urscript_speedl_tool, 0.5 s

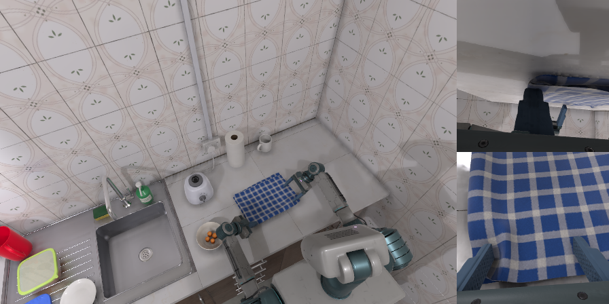R 251 1354 778, -63 74 -23, -41 -6 91, 92. L 37 1349 591, 73 56 40, -49 1 87, 0. Camera 2236, -6 77 63, 100 8 0

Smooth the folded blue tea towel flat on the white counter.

speedl(in_tool([-0.004, 0.001, 0.006, 0.10, -0.01, 0.10]), a=5) # right
rq_move(41) # right
speedl(in_tool([0.000, 0.000, 0.000, 0.00, 0.00, 0.00]), a=5) # left
rq_move(254) # left
